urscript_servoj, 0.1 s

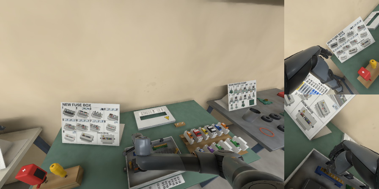R joints 23 42 -67 117 1 -76 79, 467 -65 883, 0 1 -100, 100 0 0, 25, tips 17 26 123, 25 68 124, 6 67 124, -13 42 60. L joints -21 73 49 122 91 -84 2, 431 465 1223, 0 0 -100, -97 26 0, 96, tips 17 13 122, 29 -106 123, 6 -107 125, -18 -107 121. Torso joints 753. Base. Head -14 34. Camera 136 -22 1527, 80 -20 -56, -25 -97 0
servoj([0.4069, 0.7347, -1.1617, 2.0487, 0.0169, -1.3259, 1.3775]) # right
rq_move(189) # right
set_thumb([0.017, 0.026, 0.123]) # right
set_index([0.025, 0.068, 0.124]) # right
set_middle([0.006, 0.067, 0.124]) # right
set_ring([-0.013, 0.042, 0.060]) # right
servoj([-0.3691, 1.2810, 0.8529, 2.1292, 1.5824, -1.4709, 0.0298]) # left
rq_move(0) # left
set_thumb([0.017, 0.013, 0.122]) # left
set_index([0.029, -0.106, 0.123]) # left
set_middle([0.006, -0.107, 0.125]) # left
set_ring([-0.018, -0.107, 0.121]) # left
set_torso([0.753])
set_base([0.000, 0.000, 0.0000])
set_head([-0.2505, 0.5991])

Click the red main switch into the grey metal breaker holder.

rq_move(181) # right
set_thumb([0.017, 0.024, 0.123]) # right
set_index([0.026, 0.069, 0.124]) # right
set_middle([0.006, 0.068, 0.124]) # right
set_ring([-0.013, 0.041, 0.065]) # right
set_base([0.000, 0.000, 0.0002])
set_head([-0.2507, 0.5981])
